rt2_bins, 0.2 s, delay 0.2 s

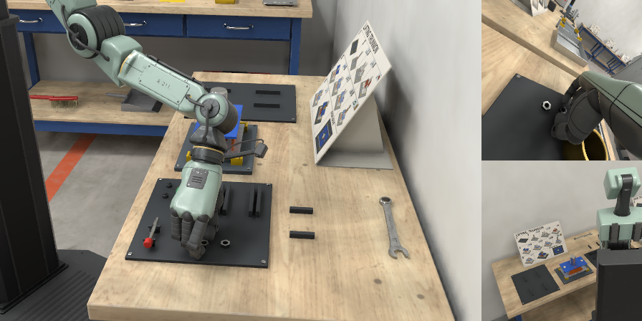R 742 -168 856, 1 -4 -100, 22 -98 4, 14, tips 22 33 128, 23 80 131, 8 52 90, -13 48 80. Base. Camera 1238 -874 1512, -45 76 -47, 86 51 1

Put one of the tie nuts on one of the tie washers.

0 128 128 128 128 128 128 237 128 132 128 129 124 128 128 128 128 128 128 128 128 128 128
